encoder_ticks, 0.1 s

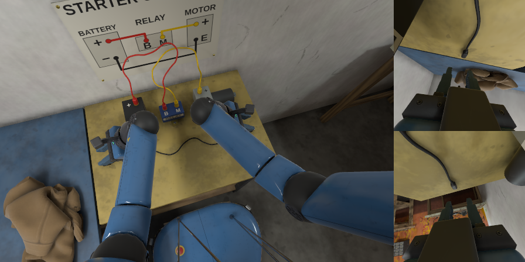R joints -23 7 75 -42 -103 -61, 425 -226 73, -5 -72 -69, 99 -12 5, 35. L joints -18 7 74 -45 -94 -71, 457 259 70, 4 73 -69, -100 2 -4, 35. Torso joints 782. Base. Camera 174 52 767, 36 -14 -92, -31 -95 2
1787,2125,2898,1575,875,1359,35,1845,2123,2894,1537,977,1244,35,782,0,0,2048

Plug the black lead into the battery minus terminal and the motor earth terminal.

1788,2129,2847,1548,899,1341,35,1838,2129,2840,1508,998,1250,35,782,0,0,2048
